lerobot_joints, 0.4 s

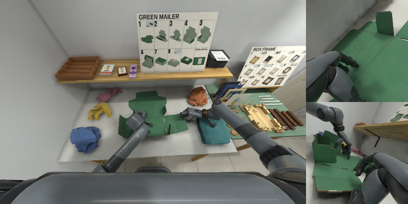R joints 15 50 -31 74 129 -62 -85, 478 -223 35, -5 55 -84, 40 78 48, 19, tips 18 22 107, 26 70 109, 6 44 75, -13 40 67. L joints -4 12 -39 99 -17 -57 40, 478 70 16, 1 0 -100, -99 10 -1, 62, tips 14 7 123, 28 -99 125, 6 -44 72, -13 -41 64. Torso joints 769. Base. Head 0 53. Camera 122 -2 715, 60 0 -80, 0 -100 0
{"right_j1.pos": 14.9, "right_j2.pos": 49.9, "right_j3.pos": -30.7, "right_j4.pos": 74.2, "right_j5.pos": 129.1, "right_j6.pos": -62.0, "right_j7.pos": -84.9, "right_grip.pos": 20, "right_thumb_x.pos": 18.0, "right_thumb_y.pos": 21.6, "right_thumb_z.pos": 107.4, "right_index_x.pos": 26.1, "right_index_y.pos": 70.0, "right_index_z.pos": 109.0, "right_middle_x.pos": 5.6, "right_middle_y.pos": 43.8, "right_middle_z.pos": 75.1, "right_ring_x.pos": -13.1, "right_ring_y.pos": 40.3, "right_ring_z.pos": 66.9, "left_j1.pos": -4.3, "left_j2.pos": 11.7, "left_j3.pos": -39.0, "left_j4.pos": 98.9, "left_j5.pos": -16.6, "left_j6.pos": -57.4, "left_j7.pos": 40.0, "left_grip.pos": 65, "left_thumb_x.pos": 14.1, "left_thumb_y.pos": 7.4, "left_thumb_z.pos": 123.2, "left_index_x.pos": 28.4, "left_index_y.pos": -99.4, "left_index_z.pos": 125.5, "left_middle_x.pos": 5.6, "left_middle_y.pos": -43.9, "left_middle_z.pos": 71.8, "left_ring_x.pos": -13.2, "left_ring_y.pos": -40.7, "left_ring_z.pos": 64.0, "t1.pos": 768.7, "forward.pos": 0.0, "left.pos": 0.0, "turn_left.pos": 0.0, "pan.pos": 0.0, "tilt.pos": 53.0}

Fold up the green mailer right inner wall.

{"right_j1.pos": 13.9, "right_j2.pos": 54.5, "right_j3.pos": -33.3, "right_j4.pos": 85.4, "right_j5.pos": 125.2, "right_j6.pos": -54.0, "right_j7.pos": -77.3, "right_grip.pos": 3, "right_thumb_x.pos": 19.3, "right_thumb_y.pos": 25.8, "right_thumb_z.pos": 107.2, "right_index_x.pos": 25.8, "right_index_y.pos": 70.2, "right_index_z.pos": 109.0, "right_middle_x.pos": 5.6, "right_middle_y.pos": 43.8, "right_middle_z.pos": 75.6, "right_ring_x.pos": -13.1, "right_ring_y.pos": 39.6, "right_ring_z.pos": 66.9, "left_j1.pos": -4.8, "left_j2.pos": 11.8, "left_j3.pos": -39.1, "left_j4.pos": 97.7, "left_j5.pos": -17.6, "left_j6.pos": -55.6, "left_j7.pos": 40.8, "left_grip.pos": 65, "left_thumb_x.pos": 17.1, "left_thumb_y.pos": 7.3, "left_thumb_z.pos": 123.2, "left_index_x.pos": 29.2, "left_index_y.pos": -101.4, "left_index_z.pos": 124.9, "left_middle_x.pos": 5.6, "left_middle_y.pos": -43.9, "left_middle_z.pos": 73.0, "left_ring_x.pos": -13.2, "left_ring_y.pos": -40.7, "left_ring_z.pos": 64.6, "t1.pos": 768.2, "forward.pos": -0.1, "left.pos": 0.0, "turn_left.pos": 0.0, "pan.pos": 0.0, "tilt.pos": 53.0}
